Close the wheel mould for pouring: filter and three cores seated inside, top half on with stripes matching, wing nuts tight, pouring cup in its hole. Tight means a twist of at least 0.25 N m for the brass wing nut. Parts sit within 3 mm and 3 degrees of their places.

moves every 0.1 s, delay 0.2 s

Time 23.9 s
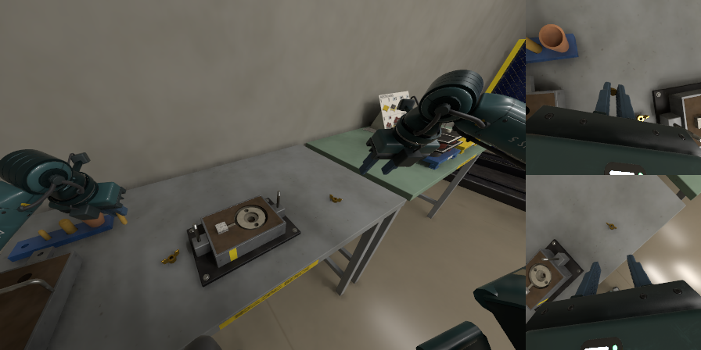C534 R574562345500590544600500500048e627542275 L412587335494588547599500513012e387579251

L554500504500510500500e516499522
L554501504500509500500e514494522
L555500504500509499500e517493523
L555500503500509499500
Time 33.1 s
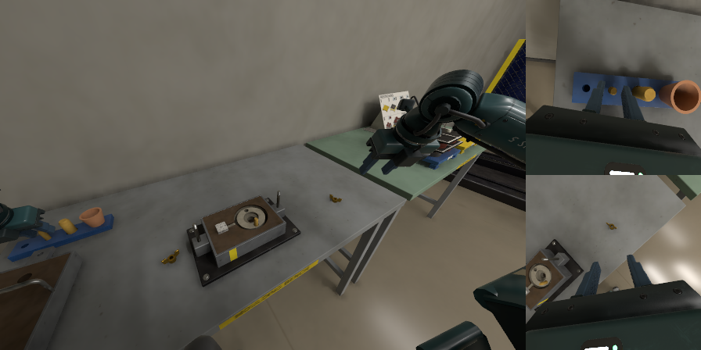C534 R574562345500590544600500500048e627542275 L338608336481588543592500539024e378569242

hold
hold
L500500500500500500496
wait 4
L501488500
L504476499
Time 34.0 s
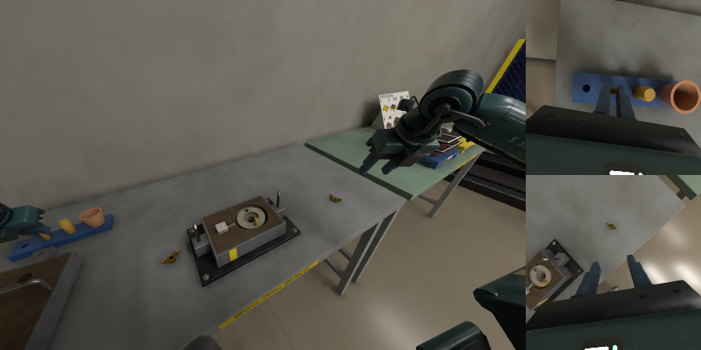C534 R574562345500590544600500500048e627542275 L338608336481588543592500539012e378569242

L516472497500503500500
L531476496500505500500e496501490
L542478496500507500500
L549480496499507500500
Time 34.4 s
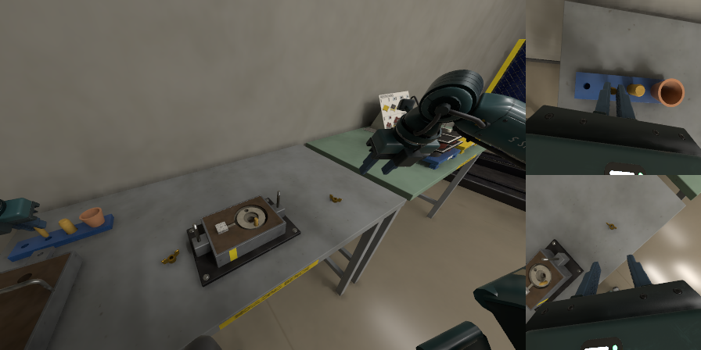C534 R574562345500590544600500500048e627542275 L345598335483588544593500536012e376568240

L553484497499506499500
L555488500499506499500
L556493503500508499500
L557496505500511499500
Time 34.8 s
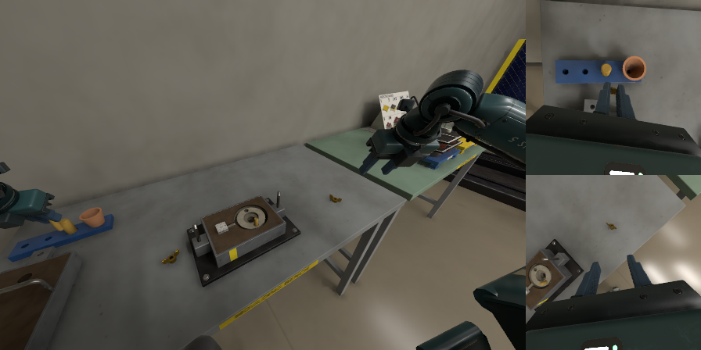C534 R574562345500590544600500500048e627542275 L364591334486588545596500528012e375568237

L557499506500511499500
L556499508500509500500
L556500508499508500500
L556500507499508499500
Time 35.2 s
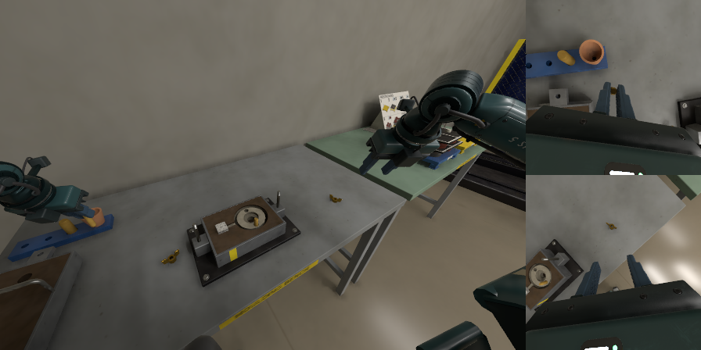C534 R574562345500590544600500500048e627542275 L388589336493588547599500514012e378571242

L555501507500508499500
L555500508500508500500
L555500507500508500500
L555500507500509500500
